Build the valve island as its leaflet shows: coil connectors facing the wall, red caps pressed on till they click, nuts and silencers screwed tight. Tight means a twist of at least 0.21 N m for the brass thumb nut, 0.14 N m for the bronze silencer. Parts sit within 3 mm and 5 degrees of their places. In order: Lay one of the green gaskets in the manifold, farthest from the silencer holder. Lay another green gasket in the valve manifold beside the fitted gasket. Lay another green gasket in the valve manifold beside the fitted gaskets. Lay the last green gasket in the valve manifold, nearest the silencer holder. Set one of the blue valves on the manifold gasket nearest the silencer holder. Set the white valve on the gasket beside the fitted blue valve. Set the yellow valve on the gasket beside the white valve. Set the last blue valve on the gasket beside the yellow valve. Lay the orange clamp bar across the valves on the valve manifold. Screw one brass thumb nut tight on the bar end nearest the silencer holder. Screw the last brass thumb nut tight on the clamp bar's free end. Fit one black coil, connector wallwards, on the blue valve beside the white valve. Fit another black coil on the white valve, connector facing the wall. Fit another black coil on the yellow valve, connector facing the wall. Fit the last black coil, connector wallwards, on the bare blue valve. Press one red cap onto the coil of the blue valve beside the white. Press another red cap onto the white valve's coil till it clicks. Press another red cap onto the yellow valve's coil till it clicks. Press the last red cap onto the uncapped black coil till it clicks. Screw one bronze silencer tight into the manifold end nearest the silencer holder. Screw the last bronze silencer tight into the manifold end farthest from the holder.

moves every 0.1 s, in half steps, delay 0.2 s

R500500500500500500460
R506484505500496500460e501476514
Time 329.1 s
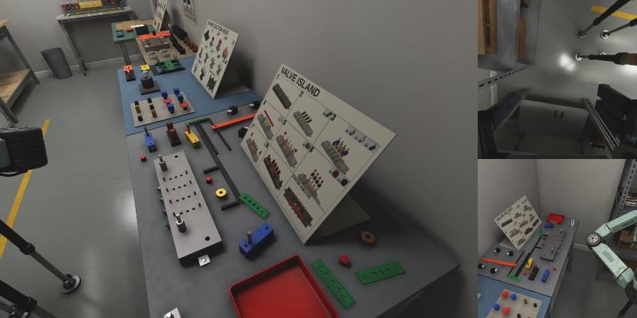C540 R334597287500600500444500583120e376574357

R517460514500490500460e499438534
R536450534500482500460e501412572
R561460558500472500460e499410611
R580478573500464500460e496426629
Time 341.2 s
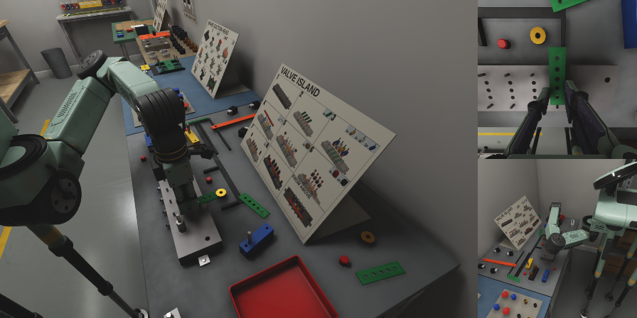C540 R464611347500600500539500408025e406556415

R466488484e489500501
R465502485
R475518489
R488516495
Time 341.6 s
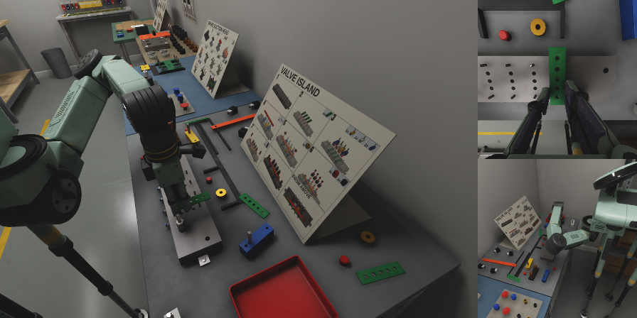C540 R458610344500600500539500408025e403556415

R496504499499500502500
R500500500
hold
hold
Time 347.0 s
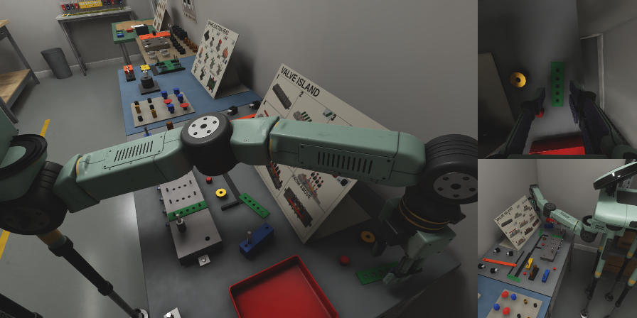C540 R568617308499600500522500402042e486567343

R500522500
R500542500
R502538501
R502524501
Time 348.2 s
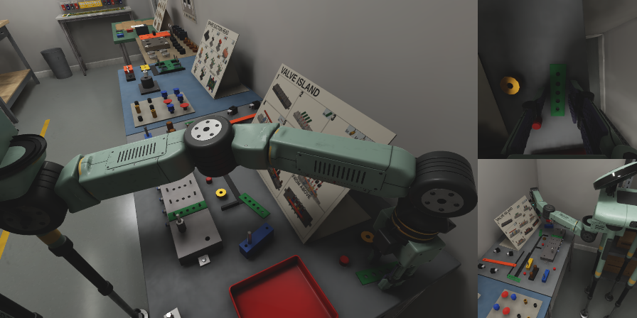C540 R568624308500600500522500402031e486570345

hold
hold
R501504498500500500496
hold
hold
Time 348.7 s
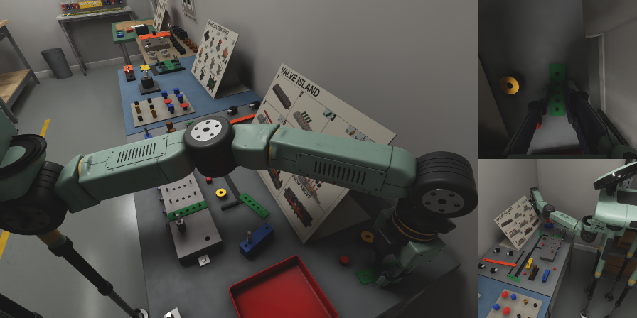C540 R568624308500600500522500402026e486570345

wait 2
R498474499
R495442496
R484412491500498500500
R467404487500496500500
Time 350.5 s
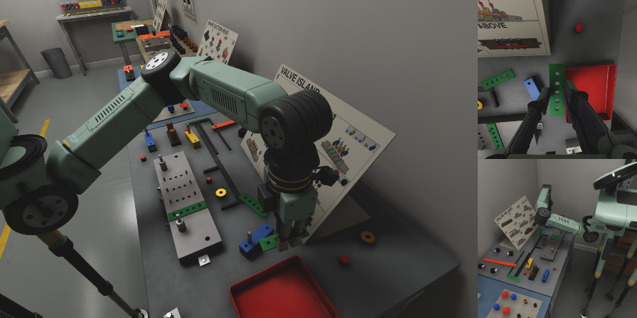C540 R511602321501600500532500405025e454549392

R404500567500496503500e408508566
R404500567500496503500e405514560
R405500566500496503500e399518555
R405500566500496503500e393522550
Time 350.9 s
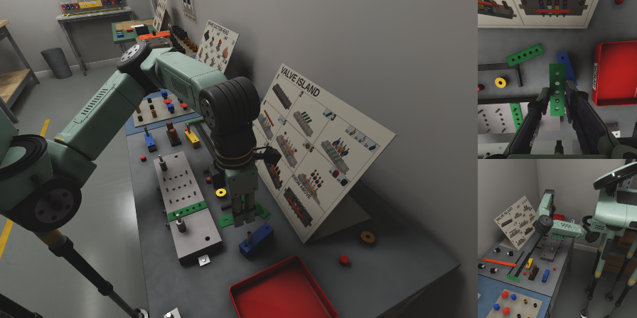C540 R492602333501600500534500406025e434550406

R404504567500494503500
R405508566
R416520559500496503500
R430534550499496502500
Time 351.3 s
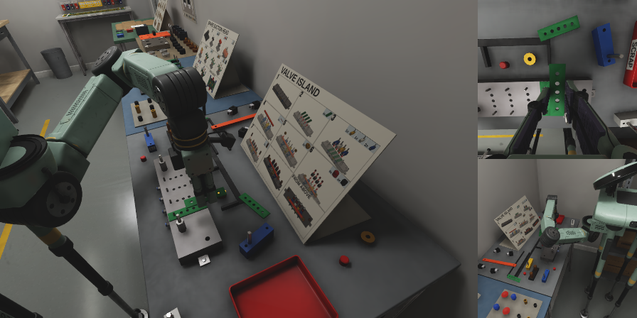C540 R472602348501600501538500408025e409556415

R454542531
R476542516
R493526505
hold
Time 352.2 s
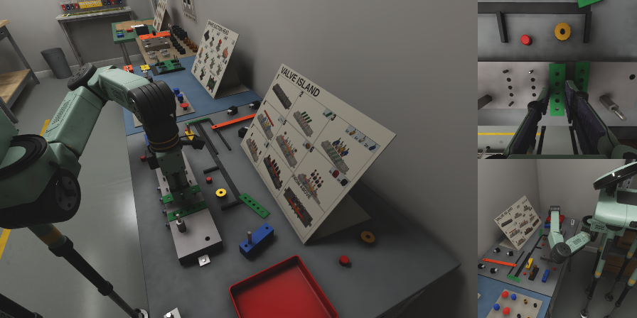C540 R459612356500600500540500408025e394565418

R500514500
R500516500
R500514500
R500512500
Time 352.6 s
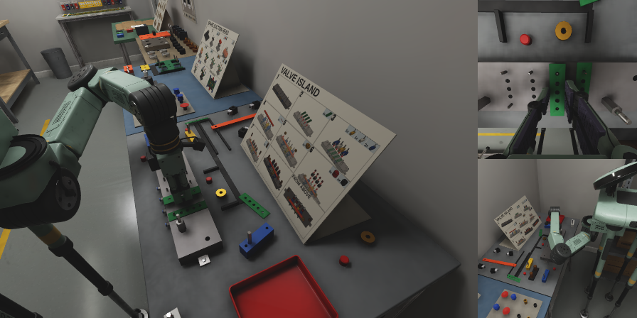C540 R459615357500600500540500408025e393566418

R500508500
hold
hold
R500500500502500501510
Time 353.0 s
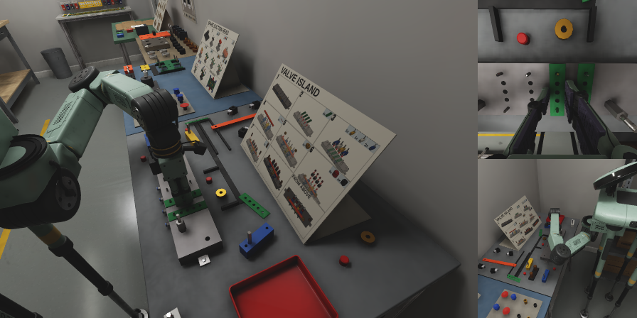C540 R459616357500600500540500408025e393567418

R500500500500500503507
hold
hold
hold
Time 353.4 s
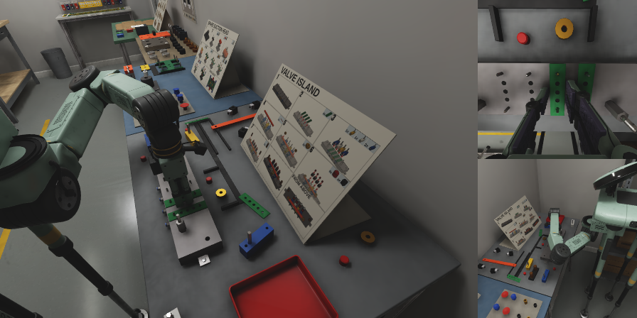C540 R459616357499600500540501408033e394566418

hold
R500490500
R501476498500502500500
R517464499500514500500
R535460499500530500509e538482496
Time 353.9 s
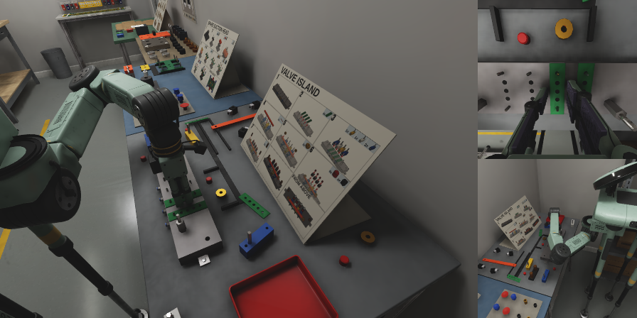C540 R459614357499600500539501408033e394565418

R565472499499552502500e572490494
R592484495497570503500e587476489
R606496494497576503500e597484484
R607498496497578503500
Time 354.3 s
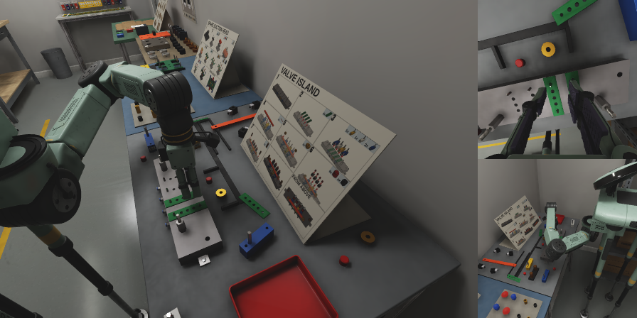C540 R475607356497600499497499400042e407562417

R605504496496578502500e592500477
R605510496496578502500e585496473
R595520498496572499500e578514475
R578534496496562499500
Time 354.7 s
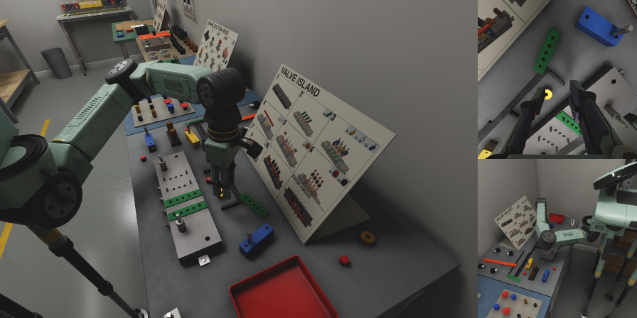C540 R494608355494600499449496414042e428561412

R551542499497540497500
R524538500500518497500
R508524499
hold
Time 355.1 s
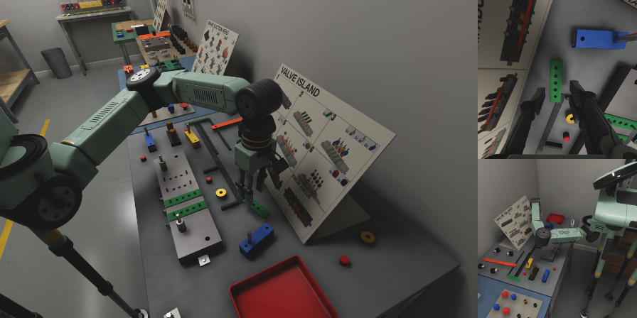C540 R506616355493600498425494434042e438567409

hold
R499500502500500500500
R499504502
R499522502
R497540500
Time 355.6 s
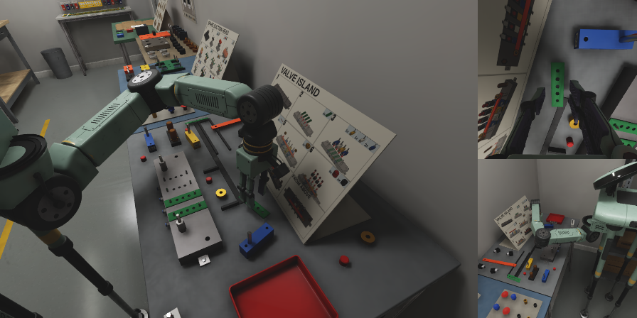C540 R506617355494600498425494434042e438568409

R497540497498500499500
R498524499
R499510502
R500504500
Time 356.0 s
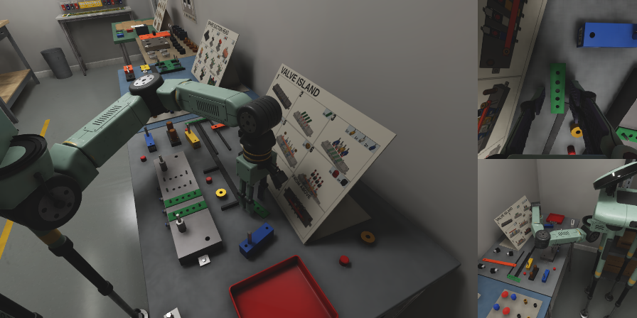C540 R506624355494600498425494434042e437571410

hold
R500504500500500500481
hold
hold
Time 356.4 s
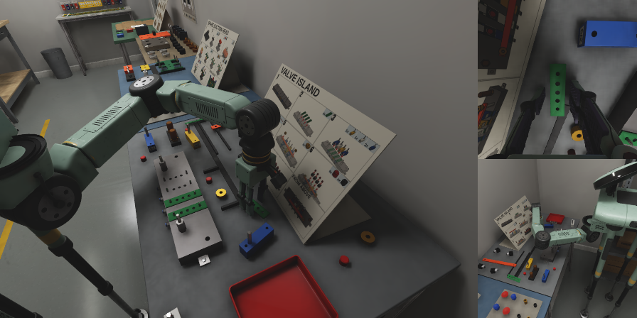C540 R506624355495600498425495434041e437571411

hold
hold
hold
hold
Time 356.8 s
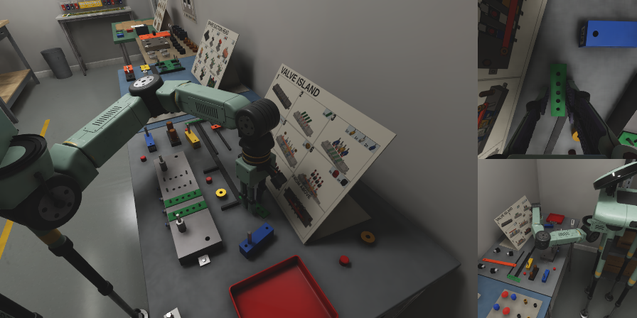C540 R506624355495600498425495434026e437571411

R498504499500500503496
hold
hold
hold
hold
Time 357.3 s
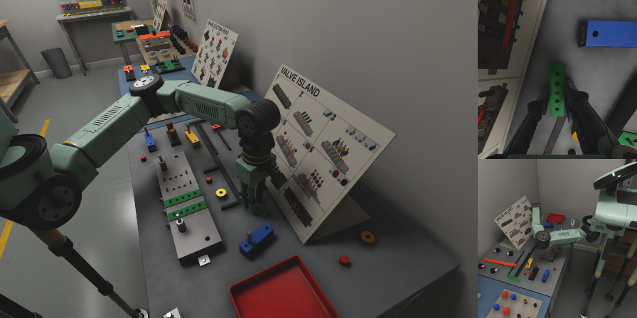C540 R506624355495600498425495434025e437571411

R498484499
R497464500500498500500
R489446504501490498500
R472442508503476500500
R441446515503454500500
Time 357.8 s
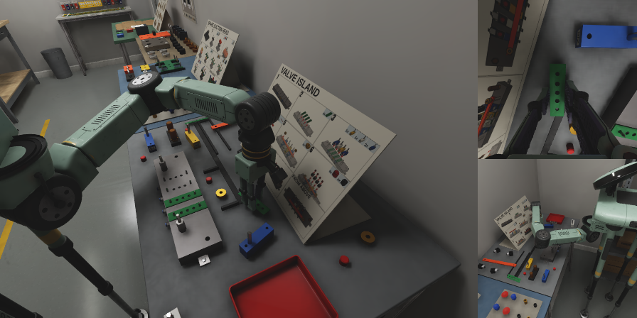C540 R505618355495600498427495432025e436568410

R412458521503434500500
R394474527501426498500
R387488529501422498500
R384498529503420500500
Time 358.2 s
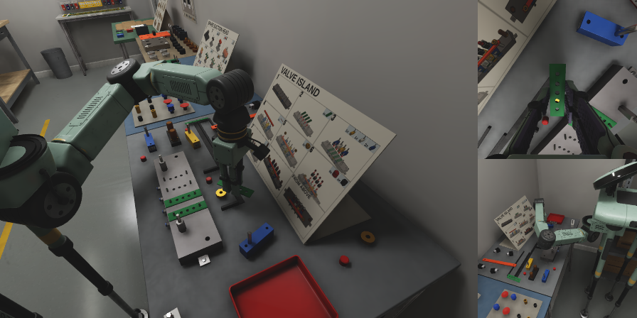C540 R488608359498600499462498408025e419560414

R386500527503422500500
R394502527500430500500
R408506523500438500500
R433516516500454500500
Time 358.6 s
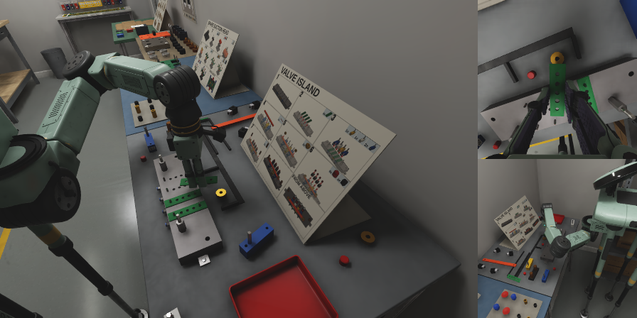C540 R462608366500600500522500402025e389555415

R460524510500472500500e448512492
R482518505499488502500e480512498
Re494504500
hold
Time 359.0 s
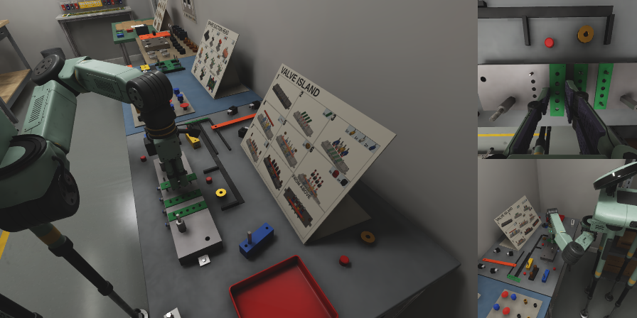C540 R454612368500600500539500408025e376557413

hold
R500502500502498501500
R498506499
R498510499
R498514499
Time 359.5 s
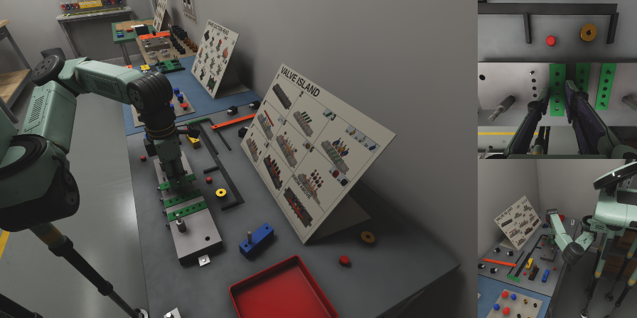C540 R454612367499600500540500408025e377556413

R500516500
R501516498
R500512500501500498500
R500510500
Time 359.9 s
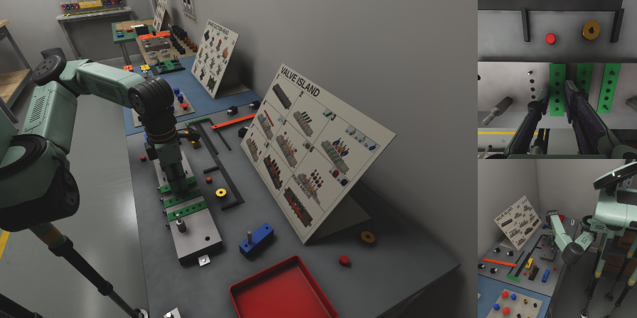C540 R454615367499600500540500409025e377557413

hold
R500502500
hold
hold
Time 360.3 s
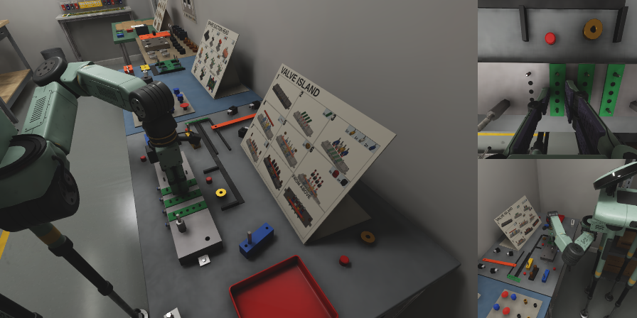C540 R454616367500600500540500409025e377558414

R500502500500500500510
R500502500500500500507
hold
hold
hold
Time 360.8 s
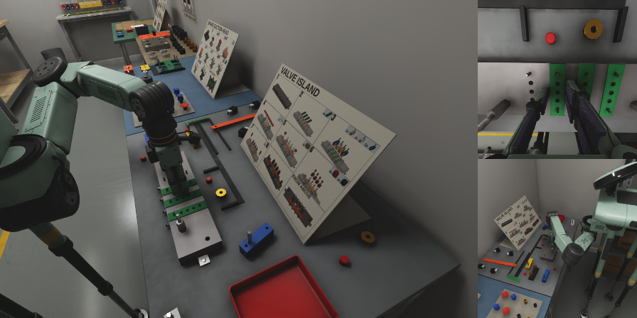C540 R454616367500600500540500409032e376558414

hold
R501490498
R502476501
R504458514500492500500
R509450535497482500540
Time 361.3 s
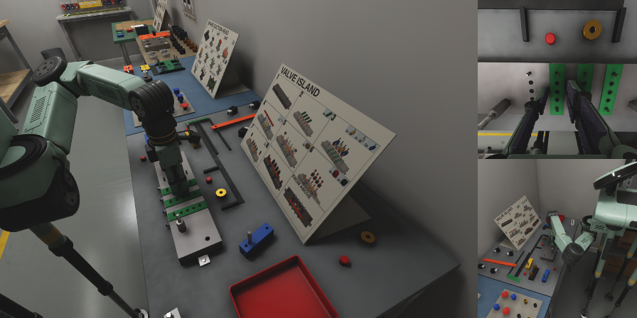C540 R454613368500600500541500409033e376557413

R520458568493468499540
R529470600493458499540
R533486617493452499540
R533496620493452499540
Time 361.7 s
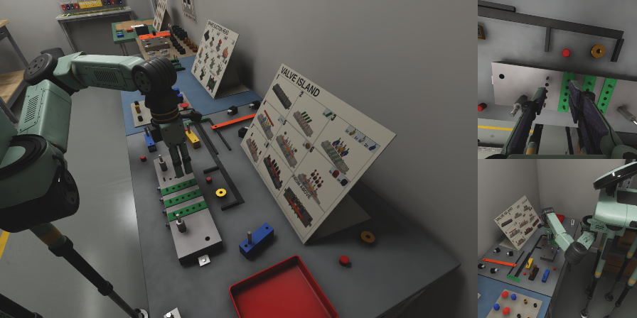C540 R458605381501600496559496419048e372555411

R532500621493452499540
R528502623493452499540
R521502625493450502540e516512509
R512502622493452502500
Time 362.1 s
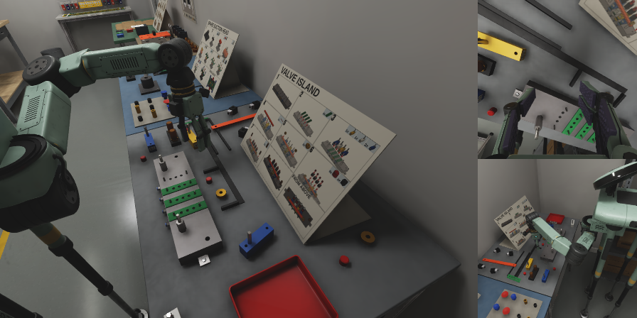C540 R465604407504599490584492446083e373556412

R503502625493452502500
R490500621492452503500
R478500619492452503500
R468502618492452503500
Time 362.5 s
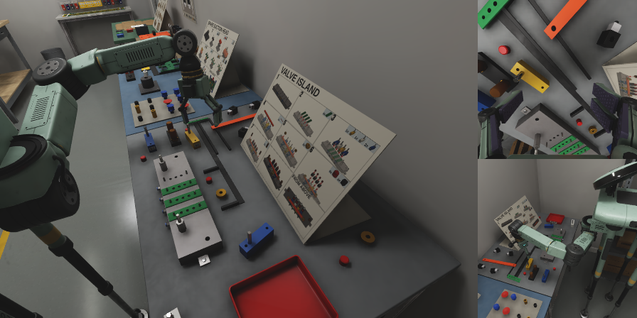C540 R464604436506598484598491484114e377559414

R455506618492452506500
R453514611492454506500
R457528598492456506500
R464544580492462506500
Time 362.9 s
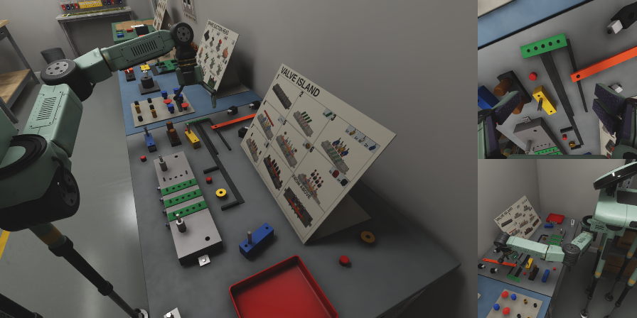C540 R456606458509597479599495515114e381560415

R478550550496476505500
R490546523500488503500
R498528509502496501500
hold
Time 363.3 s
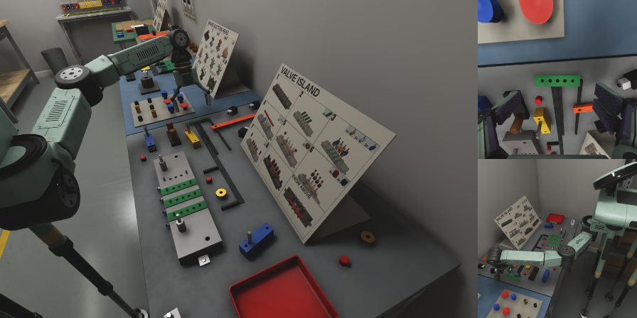C540 R451615470510597476594499534114e385566417

hold
hold
R502520494
R505538491500502500500
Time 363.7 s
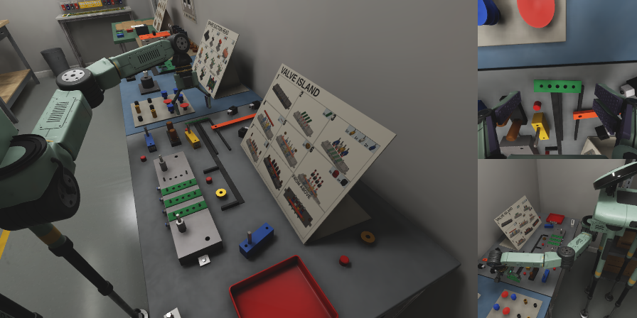C540 R451616470510597477594499534114e385566417

R505540491
R505530491501502498500
R502522494501502498500
R501516496
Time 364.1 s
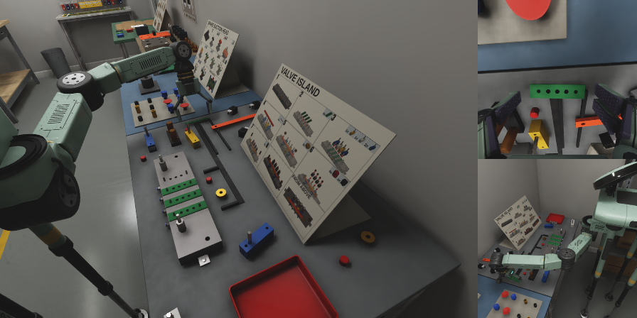C540 R452624468510597477594498533114e383570418

hold
hold
hold
R500500500500500500481
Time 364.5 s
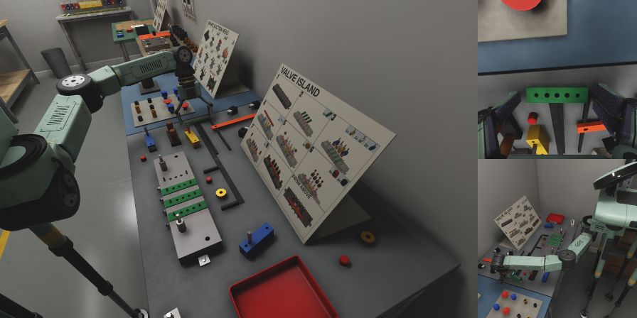C540 R452626468510597477594498533114e382571418

hold
hold
hold
hold
hold
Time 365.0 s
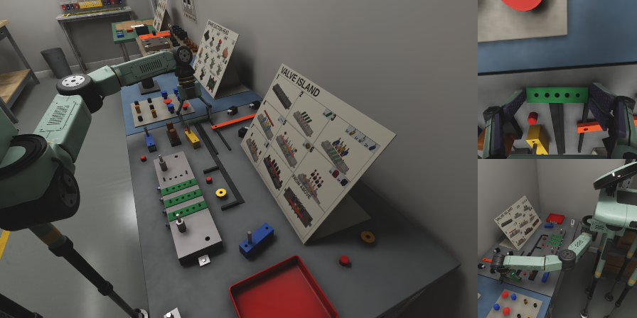C540 R452625468510597477594498533098e382570418

hold
R498502499500500500496
hold
hold
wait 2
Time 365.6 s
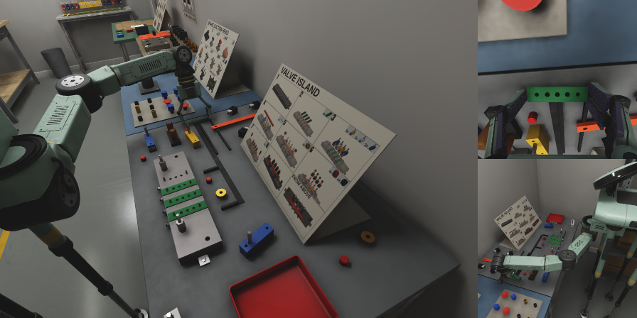C540 R452625468510597477594497533098e382570418

R500486500
R500468500
R500446497
R499430489502500501500
R498414469503500503500
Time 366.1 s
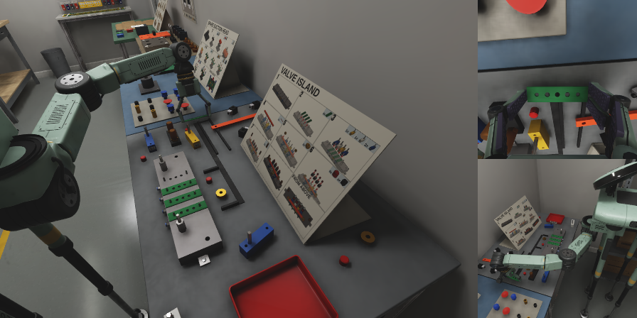C540 R452617467510597478594497533098e382567417

R499404446506498502500
R498414421507498504500
R498432402507498504500
R497452388506498502500
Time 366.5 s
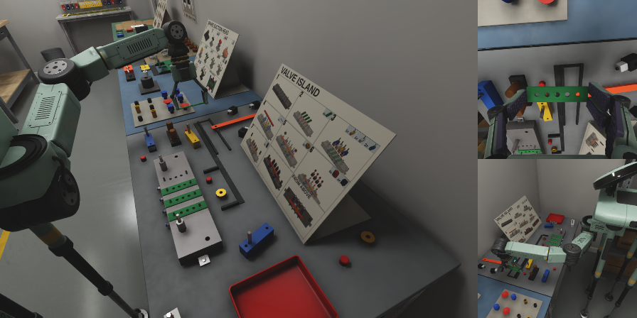C540 R451600457509598483594498534098e376556413

R496470383503496503500e449488476
R498482378503496503500e455506485
R496490377505498504500e462494480
R497498375505498504500e469490481
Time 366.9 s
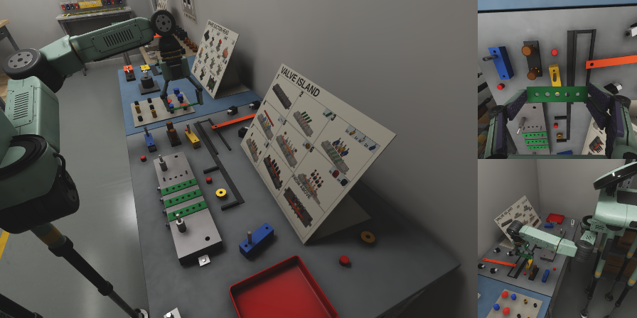C540 R451593432507599488593498536098e364551407

R497504373505498504500e477508493
R498510378506498502500e486506495
R498520378506498502500e492490491
R496532383505496504500e503506505
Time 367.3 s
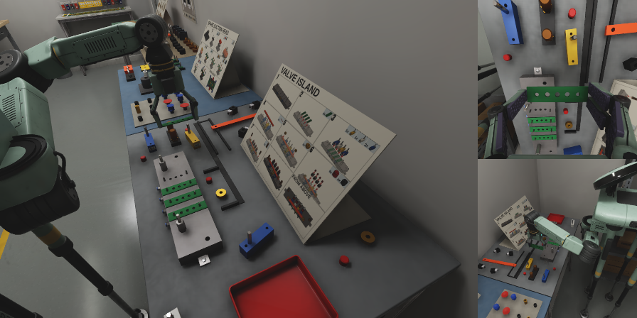C540 R450594402504600496593498538098e359549403

R497546388503496503500e515518516
R498562411504498501500e517512514
R498574432504498501500e521504510
R499566462
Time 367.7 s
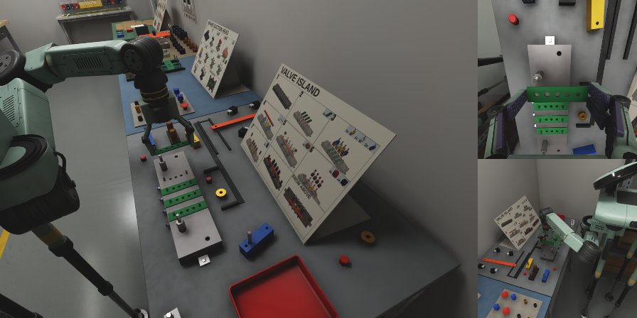C540 R450603383502600500592498539098e361550405

R500550484500500500500
R501528496
R500510497
hold
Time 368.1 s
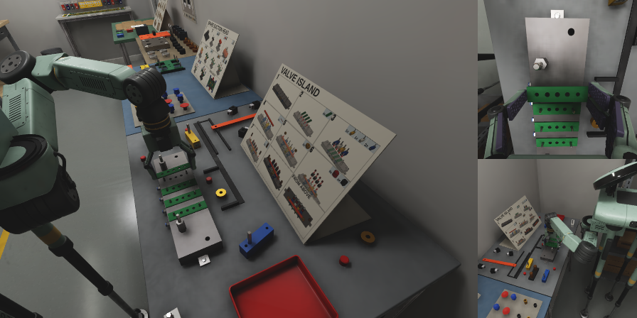C540 R450614377502600501592498540098e363551406

hold
R502502501497502503500
R500504503
R500510503497502503500
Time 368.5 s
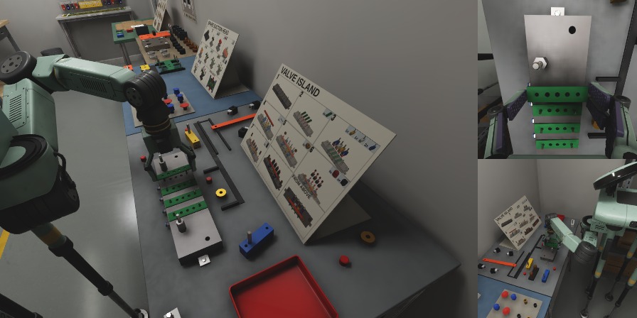C540 R450614377501600500592499539098e363551406

R500514500
R501516498
R500516500
R500512500
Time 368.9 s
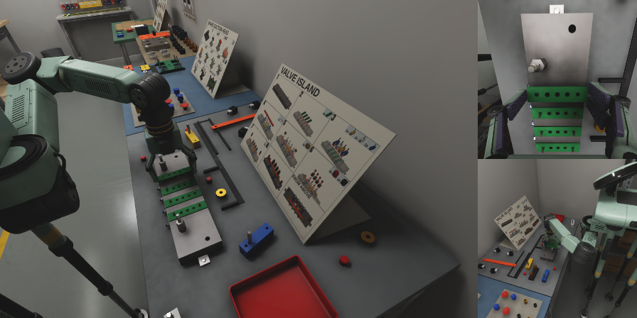C540 R450617378500600499592501539098e364552407

R500508500
R500504500
hold
hold
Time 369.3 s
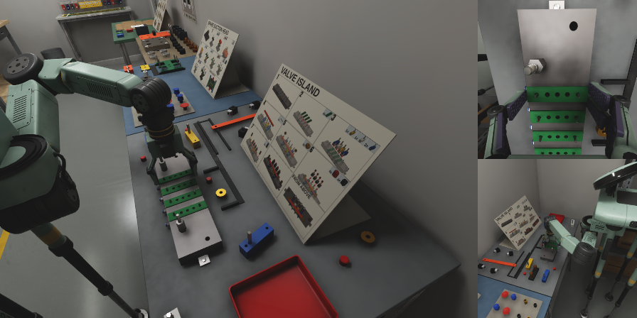C540 R450618378500600499592501539098e365553408

R500500500
hold
hold
hold
R500500500500500500510
R500500500500500500507
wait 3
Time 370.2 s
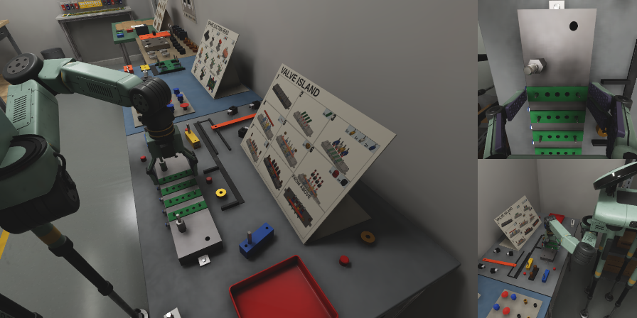C540 R450619377500600499592501539106e364553408

hold
hold
hold
R500490500
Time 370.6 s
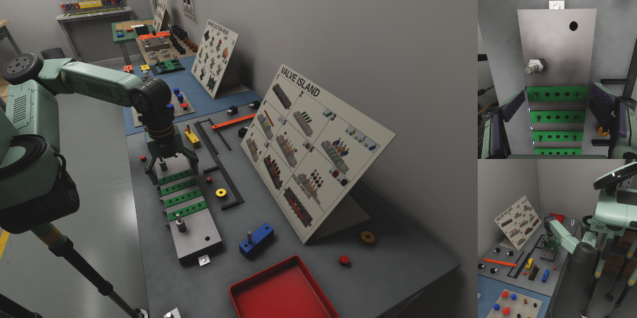C540 R450618378500600499592501539105e364553408

R499476502
R495458509
R489446519500500500460
R469442545500498500460
